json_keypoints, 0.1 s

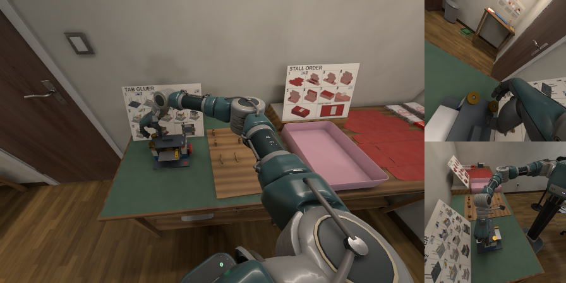R 691 -44 134, 1 0 -100, 57 82 0, 43, tips 15 17 125, 23 75 126, 6 76 126, -10 40 66, -22 39 60. Base. Head -30 47. Camera 123 -44 619, 59 -34 -73, -50 -86 0
{"arm": {"points": [689.9, -43.9, 254.3, 672.9, -69.7, 134.1, 708.6, -17.8, 134.4], "thumb": [15.4, 17.5, 124.6], "index": [23.5, 75.3, 125.6], "middle": [6.1, 75.7, 125.6], "ring": [-9.5, 40.2, 66.3], "little": [-21.6, 38.8, 59.6]}, "base": [0.0, 0.0, 0.000], "head": [-0.527, 0.820]}

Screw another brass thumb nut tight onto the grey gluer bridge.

{"arm": {"points": [690.2, -43.0, 254.0, 679.7, -71.6, 133.8, 702.0, -13.7, 134.1], "thumb": [15.4, 17.9, 124.6], "index": [23.5, 75.6, 125.0], "middle": [6.1, 75.1, 125.6], "ring": [-10.5, 40.2, 66.3], "little": [-21.4, 38.8, 59.6]}, "base": [0.1, 0.1, 0.000]}
